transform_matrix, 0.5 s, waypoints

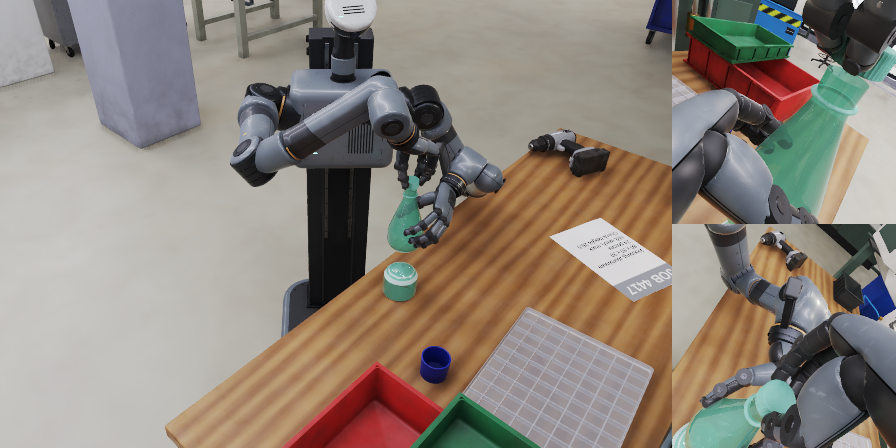R 437 139 342, 1 0 -100, -58 81 0, 24, tips 17 25 123, 25 67 125, 6 64 124, -14 43 56. L 438 138 218, 12 -85 -52, -99 -14 0, 65, tips 18 -5 124, 27 -82 125, 6 -91 125, -16 -88 121. Camera 1472 -78 1009, -79 4 -61, 4 100 1
right matrix: -0.813 -0.582 0.006 0.437 -0.582 0.813 0.001 0.139 -0.006 -0.003 -1.000 0.342; gripper: 0.024; thumb: 0.017 0.025 0.123; index: 0.025 0.067 0.125; middle: 0.006 0.064 0.124; ring: -0.014 0.043 0.056
left matrix: 0.073 -0.990 0.119 0.438 -0.515 -0.139 -0.846 0.138 0.854 0.001 -0.520 0.218; gripper: 0.065; thumb: 0.018 -0.005 0.124; index: 0.027 -0.082 0.125; middle: 0.006 -0.091 0.125; ring: -0.016 -0.088 0.121

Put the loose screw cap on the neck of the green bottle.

right matrix: -0.814 -0.581 0.007 0.437 -0.581 0.814 0.001 0.139 -0.006 -0.003 -1.000 0.329; gripper: 0.008; thumb: 0.021 0.052 0.114; index: 0.024 0.051 0.120; middle: 0.006 0.052 0.119; ring: -0.013 0.043 0.056
left matrix: 0.076 -0.990 0.116 0.438 -0.517 -0.139 -0.845 0.138 0.853 0.004 -0.523 0.214; gripper: 0.051; thumb: 0.017 -0.044 0.118; index: 0.025 -0.058 0.120; middle: 0.006 -0.079 0.124; ring: -0.016 -0.082 0.121
